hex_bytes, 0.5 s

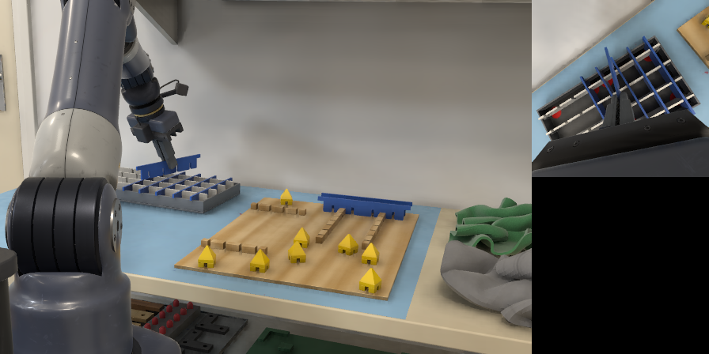R -201 292 1337, 27 91 33, 78 -1 -62, 3. Base. Camera 1171, 0 23 97, 100 -2 0

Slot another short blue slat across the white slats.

6EF43479D93F808561FF9800800800
